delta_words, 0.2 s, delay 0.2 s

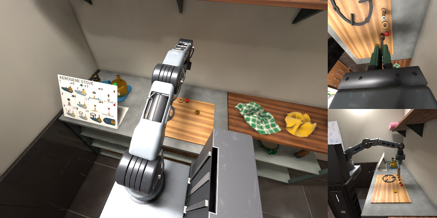R 112 564 711, 0 100 0, 25 0 97, 7. Base. Head -75 52. Camera 836, 0 79 61, 100 0 0

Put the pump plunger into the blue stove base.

R right 0 tipaway 0 close 2 B515500500 E500500
